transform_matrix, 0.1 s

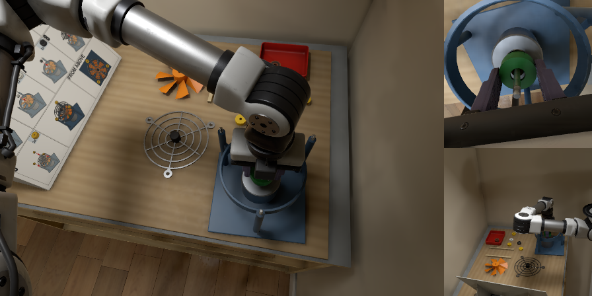R 466 -297 112, 0 0 -100, -11 -99 0, 46. Base. Camera 274 -255 605, 44 7 -90, 2 -100 -6
matrix: 0.994 -0.110 -0.003 0.466 -0.110 -0.994 0.001 -0.297 -0.003 -0.001 -1.000 0.112; gripper: 0.046
base: 0.000 0.000 0.000

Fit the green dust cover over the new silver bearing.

matrix: 0.994 -0.110 -0.002 0.466 -0.110 -0.994 0.000 -0.297 -0.002 0.000 -1.000 0.111; gripper: 0.036
